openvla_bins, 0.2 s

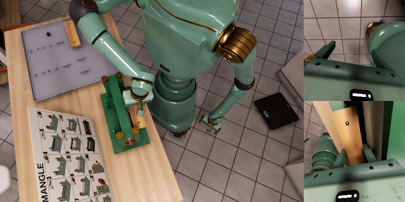R -74 28 886, -20 46 86, -93 18 -32, 50. L 377 176 1398, -1 43 90, -77 -58 27, 110. Base. Camera 1765, 1 -42 -91

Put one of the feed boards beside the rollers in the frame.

128 130 132 128 128 128 101 128 128 128 128 128 128 255 128 128 128
